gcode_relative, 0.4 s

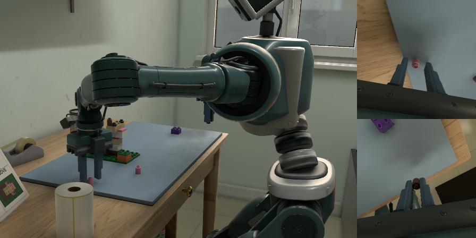R 264 -325 87, 0 0 -100, -33 -94 0, 15. L 419 264 39, 0 0 -100, -42 -91 0, 34. Base. Camera -134 1160 449, 32 -92 -23, -94 -34 4

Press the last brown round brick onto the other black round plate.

T1 G91 G1 X46.4 Y58.6 Z21.8 A-0.1 B0.0 C3.3 S0.0
